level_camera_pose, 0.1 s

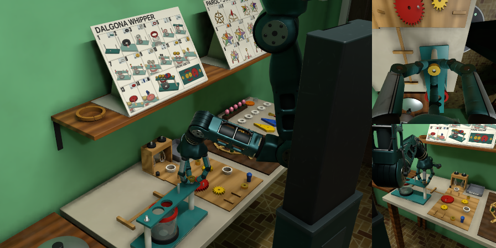R 20 754 1088, -1 100 0, 36 0 -93, 30, tips 0 -23 152, 20 12 152, -20 12 153. Base. Camera 1698, 0 45 89, 100 0 0
R505688522499600500536500407030t500500500i500500500m500500500 B500500500

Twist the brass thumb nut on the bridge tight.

R505688522499600500536500407024t500505500i495497500m500500499
